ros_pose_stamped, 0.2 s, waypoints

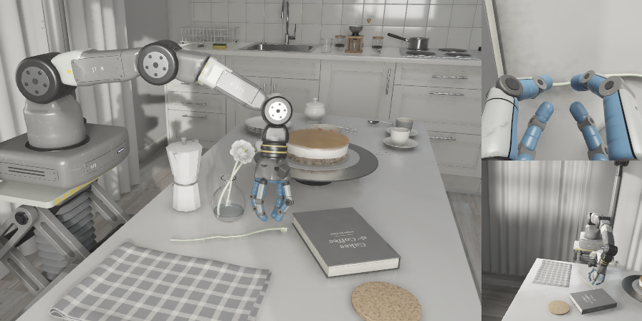R 549 16 43, 3 -29 -96, -95 29 -12, 29, tips 0 -21 123, 21 0 123, 0 21 123, -21 0 123. Camera 741 -825 501, -28 89 -36, 96 30 0
pose: {position: {x: 0.5488, y: 0.0158, z: 0.0431}, orientation: {x: 0.582, y: -0.799, z: 0.128, w: 0.076}}
gripper: {position: 0.0294}
thumb: {thumb_x: 0.0000, thumb_y: -0.0214, thumb_z: 0.1233}
index: {index_x: 0.0214, index_y: 0.0000, index_z: 0.1230}
middle: {middle_x: 0.0000, middle_y: 0.0214, middle_z: 0.1230}
ring: {ring_x: -0.0215, ring_y: 0.0000, ring_z: 0.1230}

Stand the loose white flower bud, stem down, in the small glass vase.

pose: {position: {x: 0.5480, y: 0.0143, z: 0.0410}, orientation: {x: 0.582, y: -0.800, z: 0.127, w: 0.074}}
gripper: {position: 0.0290}
thumb: {thumb_x: 0.0000, thumb_y: -0.0217, thumb_z: 0.1236}
index: {index_x: 0.0213, index_y: 0.0000, index_z: 0.1236}
middle: {middle_x: 0.0000, middle_y: 0.0212, middle_z: 0.1236}
ring: {ring_x: -0.0213, ring_y: 0.0000, ring_z: 0.1236}
